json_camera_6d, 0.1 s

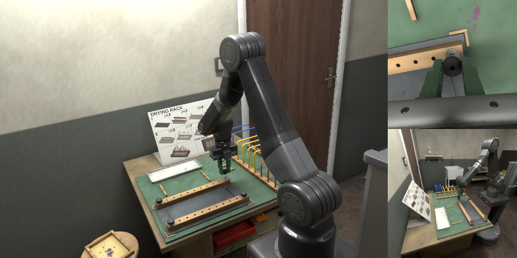R 133 180 1158, 10 92 37, 95 -20 24, 23. Base. Camera 690, -10 -92 -37
{"arm": {"position": [0.133, 0.180, 1.158], "rotation": [-0.297, -0.328, 0.897, 0.950, -0.200, 0.241], "gripper": 0.023}, "base": [0.000, 0.000, 0.000]}

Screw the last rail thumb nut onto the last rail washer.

{"arm": {"position": [0.135, 0.185, 1.159], "rotation": [-0.338, -0.319, 0.886, 0.936, -0.216, 0.280], "gripper": 0.000}, "base": [0.000, 0.000, 0.000]}
